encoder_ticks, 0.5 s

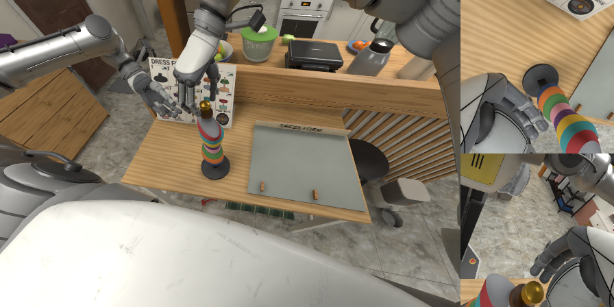R joints 105 19 -68 95 134 -74 -60, 406 188 376, 5 -1 -100, -90 42 -5, 46, tips 14 20 134, 25 82 135, 6 81 136, -11 41 63. L joints 21 89 -18 116 137 -81 99, 432 315 299, -35 -93 -10, -7 -8 99, 27, tips 14 -24 135, 25 -68 137, 7 -66 137, -11 -43 72. Torso joints 812. Base. Camera 121 25 655, 49 16 -86, 31 -95 0
3247,2269,1275,3129,3577,1202,1368,46,14,20,134,25,82,135,6,81,136,-11,41,63,2292,3056,1847,3372,3604,1125,3172,27,14,-24,135,25,-68,137,7,-66,137,-11,-43,72,812,0,0,2048

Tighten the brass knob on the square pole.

3238,2236,1298,3085,3583,1119,1281,46,13,20,134,25,82,135,6,81,136,-11,41,63,2293,3055,1847,3371,3604,1125,3173,27,14,-24,135,25,-67,137,6,-66,137,-11,-43,72,812,0,0,2048
